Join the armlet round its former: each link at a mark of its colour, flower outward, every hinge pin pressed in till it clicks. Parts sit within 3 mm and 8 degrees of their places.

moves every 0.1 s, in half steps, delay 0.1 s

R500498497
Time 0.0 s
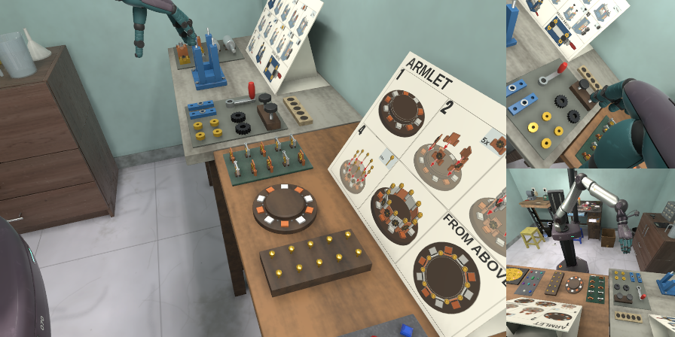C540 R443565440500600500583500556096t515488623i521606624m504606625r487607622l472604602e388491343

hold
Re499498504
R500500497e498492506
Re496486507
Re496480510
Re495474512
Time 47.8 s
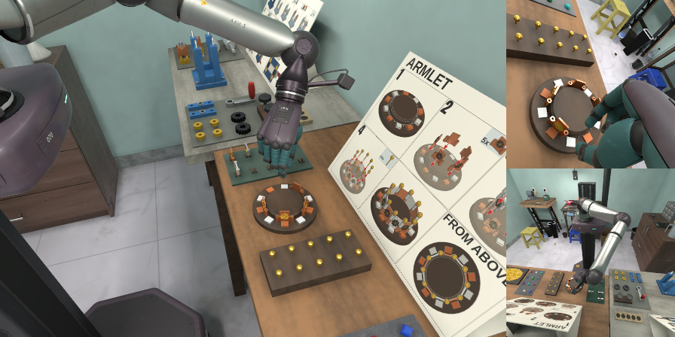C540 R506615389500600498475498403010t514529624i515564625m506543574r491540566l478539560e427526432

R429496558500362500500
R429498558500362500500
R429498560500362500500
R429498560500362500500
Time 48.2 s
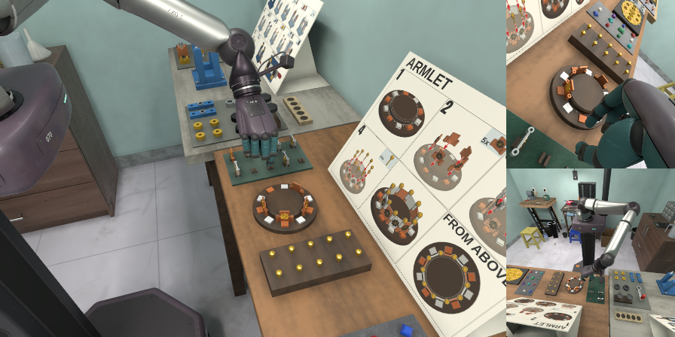C540 R495615399500600500548500413010t514529624i515564625m506543574r491540566l478539560e403515437

R429500558500364500500
R430500556500364500500
R434504557501370498500e621354424
R439510560503380499500e625402430
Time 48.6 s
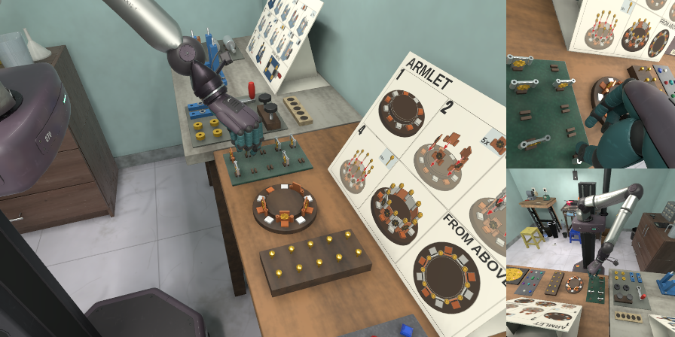C540 R484615408499600499595500470010t514529624i515564625m506543574r491540566l478539560e410490428

R451514553504404500500
R463512539506434500500
R477508521506462502500
R488504508504482501500
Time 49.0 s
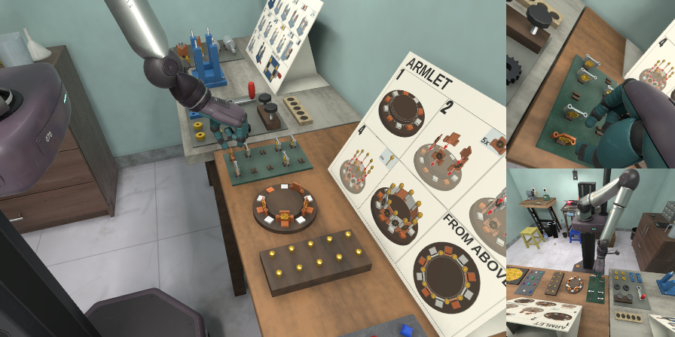C540 R477617416500600499598500521010t514529624i515564625m506543574r491540566l478539560e422484422

hold
R498500499
hold
hold
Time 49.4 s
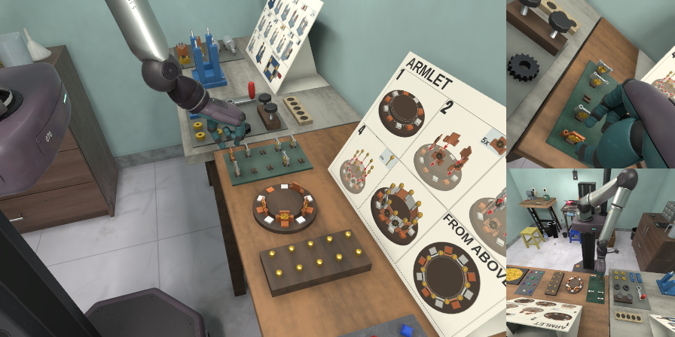C540 R476618417500600500597500526010t514529624i515564625m506543574r491540566l478539560e424484421

R501508498
R501518496
R501526496
R501528496
R501524498
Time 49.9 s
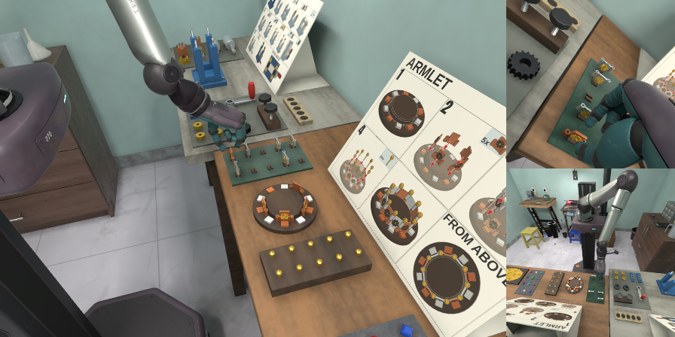C540 R476621417500600500597500525010t514529624i515564625m506543574r491540566l478539560e426487423

R500518500
R499512497
R499506497t500505500i500496500
hold
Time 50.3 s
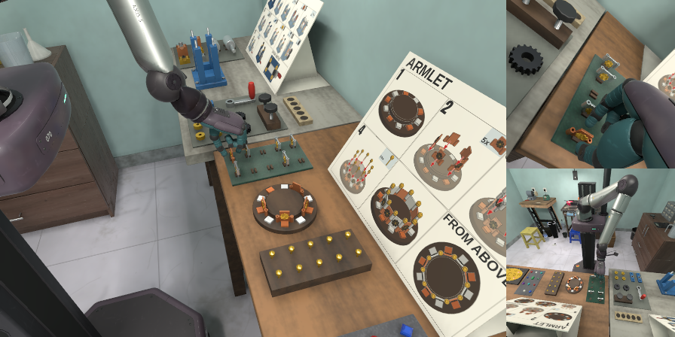C540 R476624417500600500597500525010t514529624i515564625m506543574r491540566l478539560e427490424

Rt500505500i500496500
Rt500505500i500496500
Rt500505500i500496500
Rt500505500i500496500
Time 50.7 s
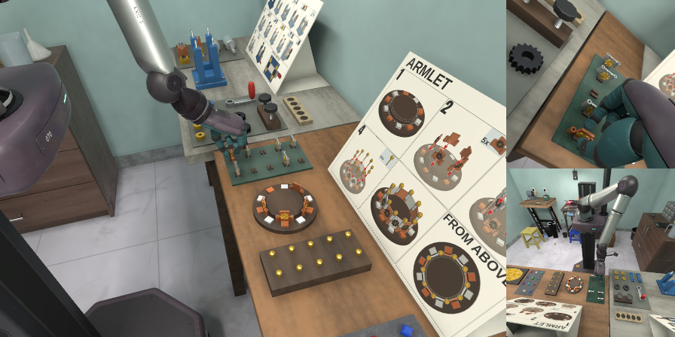C540 R476624417500600500597500525000t515536625i516559625m506543574r491540566l478539560e427490424

Rt500505500i500496500
Rt500505500i500496500
Rt500503499i500498499
R499490497t501506498i501494498m500500499r499500499l501500499
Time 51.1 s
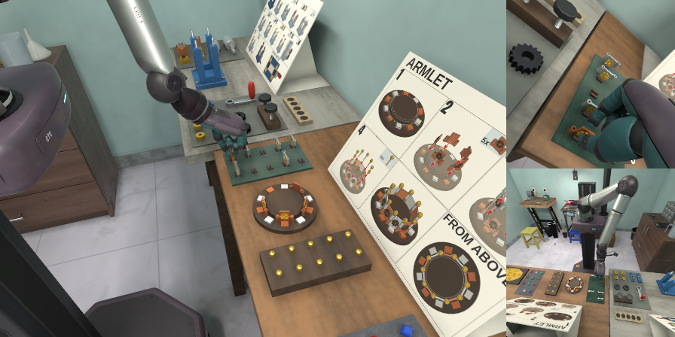C540 R476624417500600500597500525000t515540625i516556626m506543574r491540566l478539560e427490424

R499478497500502500500t502511496i502490496m500500497r500500497l501500497
R502452494500506500500t502512496i502489496r500500497
R508432486501514498500t501512496i502488496m500500497r500500497l501500497
R520428467501536498500m500500497r500500497
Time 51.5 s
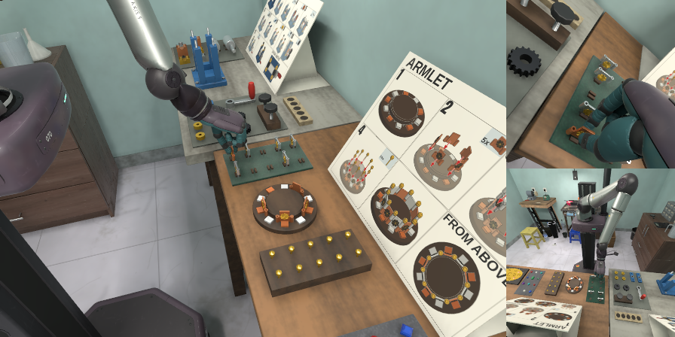C540 R477620416500600500597500524000t515541625i516555625m506543571r490540563l479539557e424484421

R535440445499560497500m500500497r500500497l500500498
R551462421499590497500m500500497r500500497l500500498
R564482405498610495500
R571492397499622493500m500500497r500501497l500501498e394644587
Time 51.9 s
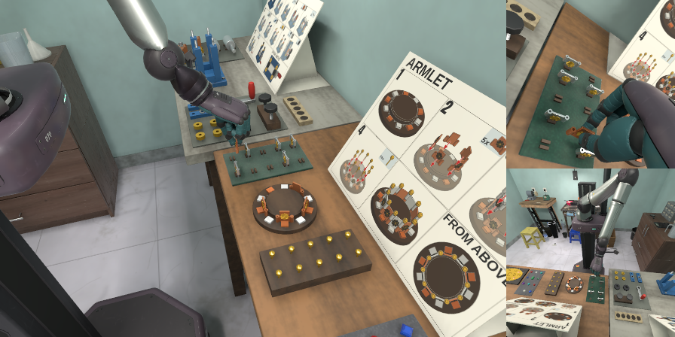C540 R483611407501600499599499489000t515541625i516555626m506544567r491540560l479539554e414484425

R574494401499626493500e415680582
R572496406499618493500t502512496m500500497l500501498e456682562
R564502416497606492500m500501498r499501499e502664538
R548522433496580494500e527630519
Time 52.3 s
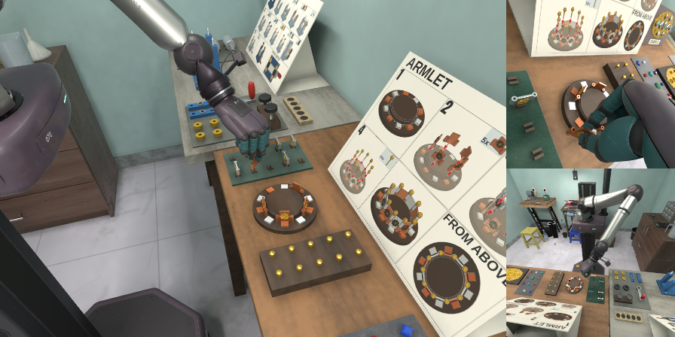C540 R494611391502600497570497429000t515541625i516555626m506544564r491541557l479541552e406511436

R531540454497554497500e538598507
R515544474498530499500m500501499r500501499l500501499
R505536487
R500522494
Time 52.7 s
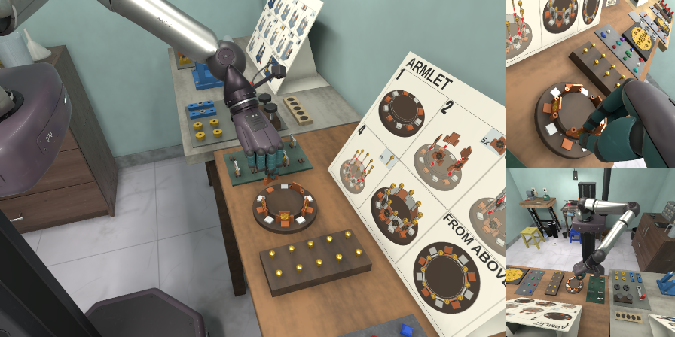C540 R500617384503600495546494411000t515541625i516555626m506545563r490542556l478541551e411523436

hold
hold
hold
R499500497
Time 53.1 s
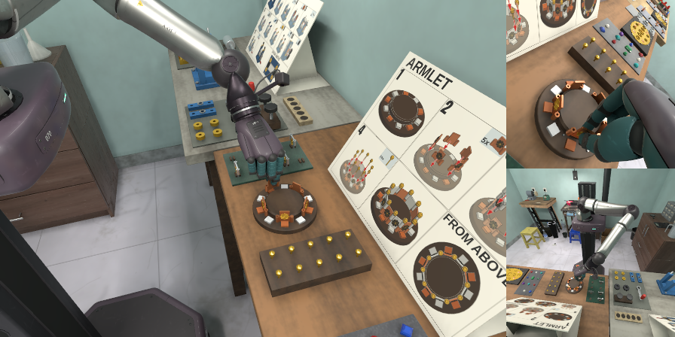C540 R500619383503600495545494411000t515541625i516555626m506546563r490542556l478542551e412524436

hold
R499502497498498499500
R498506499496496499500
R498510499
R498512499
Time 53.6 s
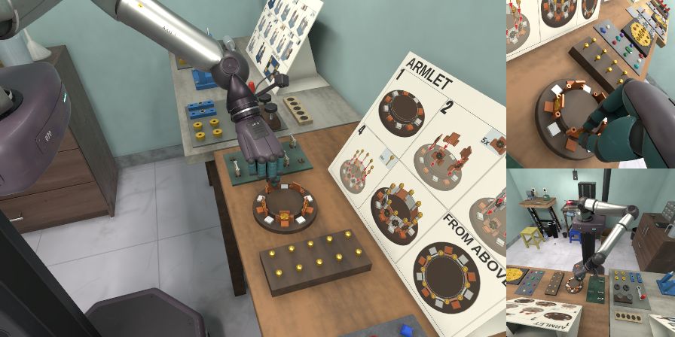C540 R500620383503600494546493411000t515541625i516555626m506546563r490542556l478542551e411526436

R499510497
R500510496
R500508496
R500508496
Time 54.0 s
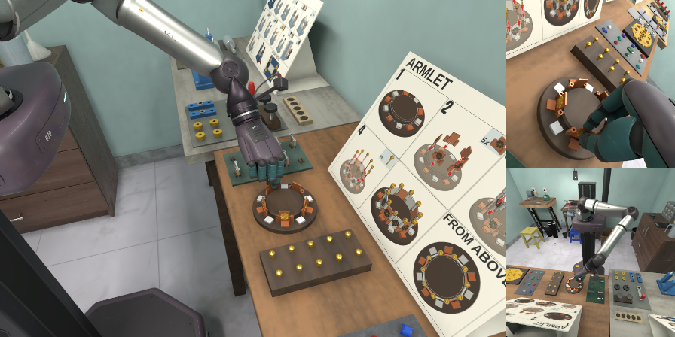C540 R500622383503600493546492412000t515541625i516555626m506546563r490542556l478542551e411527436

R499508497
R497508497
hold
hold
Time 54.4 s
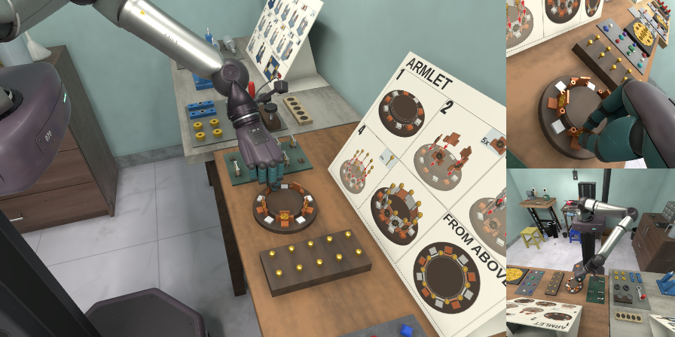C540 R500623383504600493546492412000t515540625i516555626m506546563r490542556l478542551e411528436

R499502497
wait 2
Rt502506498i501495498
R499500497t501500500i500499500
Rt500498500i500502500
Rt500497500i500504500
hold
